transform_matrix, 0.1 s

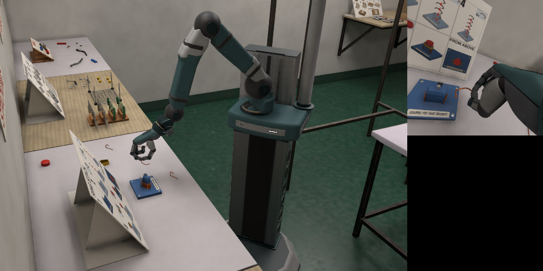R 426 -345 77, 28 4 -96, 44 -89 9, 0, tips 18 39 106, 19 52 107, 7 45 63. Base. Camera 1541 435 916, -80 -37 -47, -42 91 2
matrix: 0.855 0.438 0.277 0.426 0.446 -0.894 0.037 -0.345 0.264 0.092 -0.960 0.077; gripper: 0.000; thumb: 0.018 0.039 0.106; index: 0.019 0.052 0.107; middle: 0.007 0.045 0.063
base: 0.000 0.000 0.000

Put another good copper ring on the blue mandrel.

matrix: 0.813 0.482 0.327 0.463 0.496 -0.867 0.044 -0.319 0.305 0.126 -0.944 0.087; thumb: 0.019 0.046 0.102; index: 0.021 0.045 0.102; middle: 0.007 0.044 0.063
